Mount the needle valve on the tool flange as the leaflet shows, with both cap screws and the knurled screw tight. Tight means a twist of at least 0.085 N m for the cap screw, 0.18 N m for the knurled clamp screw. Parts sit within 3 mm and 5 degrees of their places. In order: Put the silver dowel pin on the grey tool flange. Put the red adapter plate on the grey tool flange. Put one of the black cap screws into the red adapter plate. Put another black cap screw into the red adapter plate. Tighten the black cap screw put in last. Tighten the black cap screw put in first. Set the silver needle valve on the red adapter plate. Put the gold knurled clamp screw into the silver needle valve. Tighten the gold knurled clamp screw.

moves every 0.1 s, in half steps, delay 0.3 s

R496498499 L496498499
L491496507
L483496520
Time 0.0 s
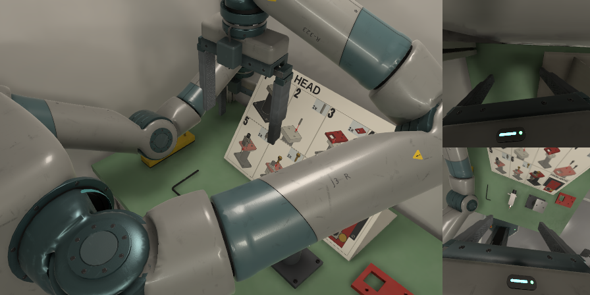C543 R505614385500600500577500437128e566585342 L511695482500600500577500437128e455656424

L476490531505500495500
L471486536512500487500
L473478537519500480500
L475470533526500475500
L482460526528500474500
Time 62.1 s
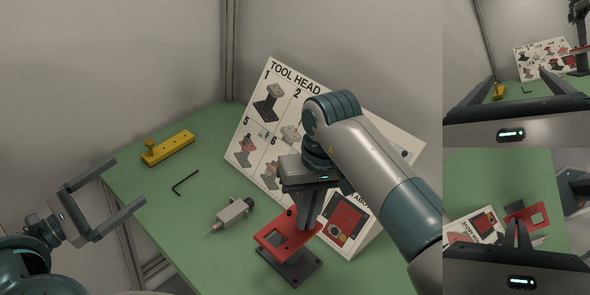C543 R537663366500600500400500496008e561604286 L444673407578477558561510421128e324693315

R497502495498650500500
R497504495498650500500e500498502
R496504497498652500500
R496504497498652500500
R496502497498652500500
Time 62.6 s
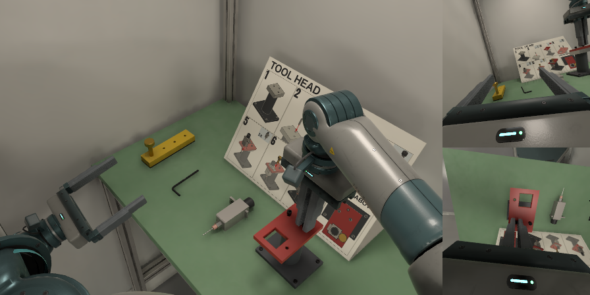C543 R537663366499600500448499585008e561604285 L444673407578477558561510421128e324693315

R496502497498650500500
R496502497498648500500e499498504
R497502495498614500500
R496502497498568500500
hold
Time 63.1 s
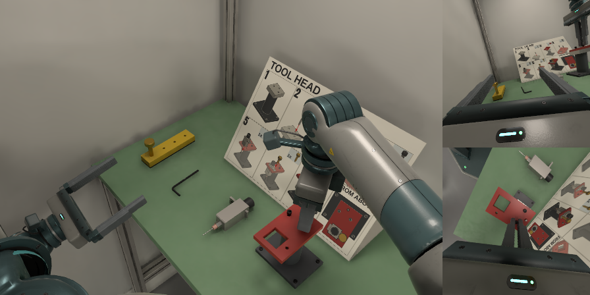C543 R537663366500600501549500587008e561604285 L444673407578477557561510421128e324694315

hold
hold
hold
R496502497500454500514
R498502498500410500509
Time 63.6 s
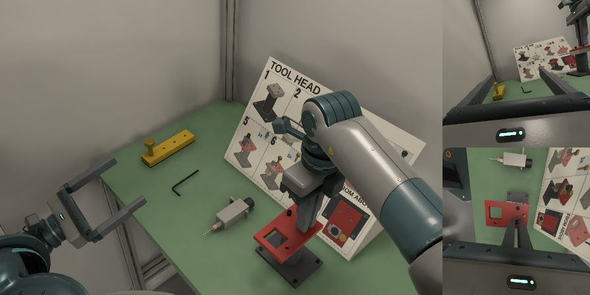C543 R537663366500600500579500561008e561603285 L444673407578477558561510421128e324692315

R498502498500372500500
R498496500500358500500
R496496499500352500500e499496506
R496496499500350500500e500496502 Le499508504
R498498500500348500500e499496504
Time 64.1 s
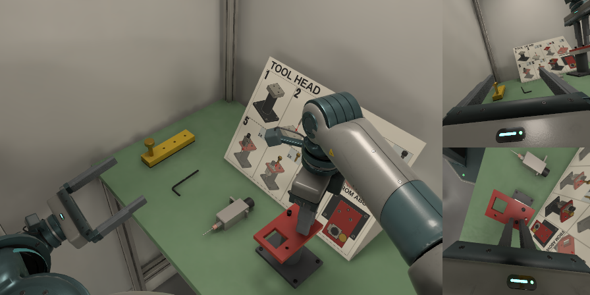C543 R537664366500600500542500591017e561604285 L444673407578477557561510421128e324693315

R498498500500348500500e500500502
R498496500500348500500e500500502 Le499504504
R498498500500348502500
R496498499500350502500
R498498500500350502500
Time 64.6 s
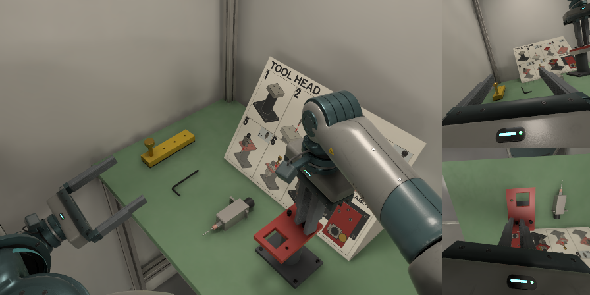C543 R537664366500600499442500582017e561604285 L444673407578477557561510421128e324693315

R496500499502350500500e500498498
R498498498502348500500
R498498498502348500500
R498496500500348500500
R496498499500350500500
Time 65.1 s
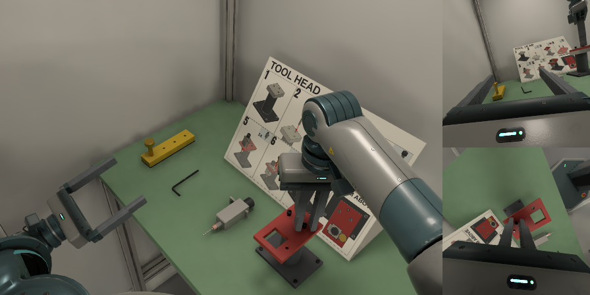C543 R537664366500600499402500479017e561604286 L444673407578477558561510421128e324694315

R496498499500350500500e500498502
R496498499500350502500e500496500
R498498500500348502500e500496500
R498498500500348500500e500500502
R498498500500348500500e500502502
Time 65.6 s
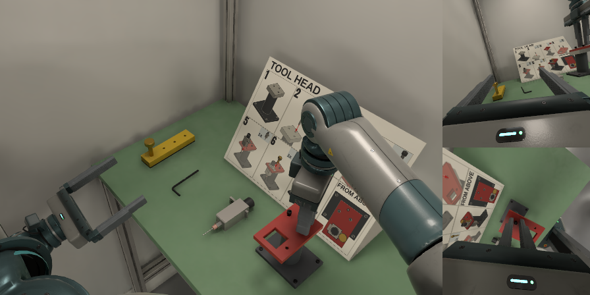C543 R537664366500600499460500408017e561604286 L444673407578477557561510421128e324694316

R498498500500348500500e500502502
R496496499500350500500e500500502
R496498499500350500500
R496498499500350500500
R498498500500352500500
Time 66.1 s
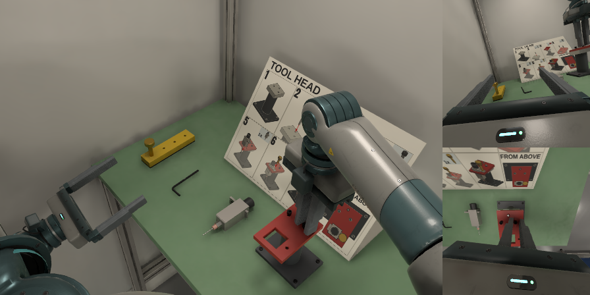C543 R537664366500600499561500421017e561604285 L444673407578477557561510421128e324693315

R498498500500386500500
R498498500500432500500
hold
hold
hold
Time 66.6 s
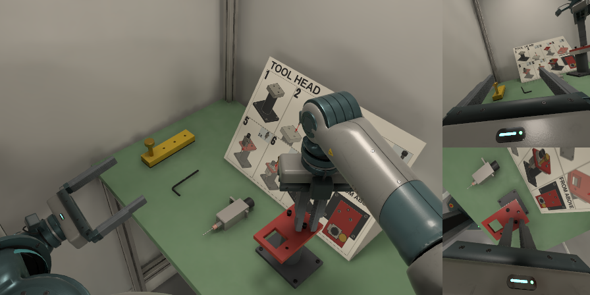C543 R537664366500600500600500505017e561605285 L444673407578477557561510421128e324693315

hold
R496498499500544500483e500494502
R494496499500588500500e500494502
R492496501500624500500e499494504
R494496501500640498500e500498502 Le499506504
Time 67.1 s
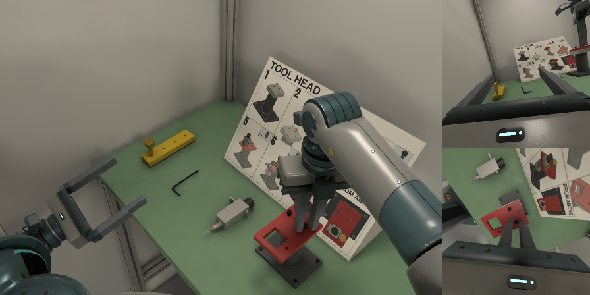C543 R537664366500600500599500511017e561605285 L444673407578477557561510421128e324693315

R494496501500648498500e499498506
R496496501500650498500e499500504 Le499510506
R496496501500652500500e499498504
R496496501500652500500e499500504
R498496502500652500500e500500502 Le499506504
